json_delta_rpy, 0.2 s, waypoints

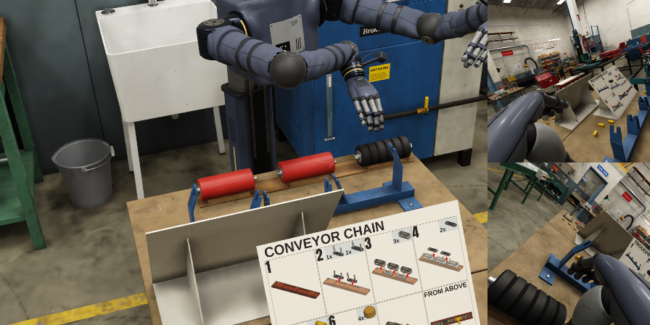R 461 22 127, 28 -11 -95, 89 -34 30, 86, tips 15 -3 124, 21 97 125, 4 97 125, -12 98 122, -28 98 106. L 655 162 334, -9 -62 -78, -50 71 -50, 96, tips 15 12 123, 21 -106 124, 4 -106 125, -13 -107 122, -28 -104 102. Camera 1650 -1204 1079, -71 47 -53, 58 81 -7

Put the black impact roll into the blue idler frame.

{"right": {"position": {"x": 3.4, "y": 20.5, "z": -10.2}, "rotation": {"roll": 0.1, "pitch": -0.2, "yaw": 0.1}, "thumb": {"thumb_x": 0.1, "thumb_y": -0.7, "thumb_z": 0.1}, "middle": {"middle_x": 0.0, "middle_y": 0.2, "middle_z": 0.0}, "ring": {"ring_x": 0.0, "ring_y": -0.4, "ring_z": 0.0}, "little": {"little_x": 0.0, "little_y": -0.1, "little_z": 0.0}}, "left": {"position": {"x": 0.7, "y": -1.1, "z": 1.7}, "rotation": {"roll": 0.0, "pitch": -0.1, "yaw": 0.0}}}
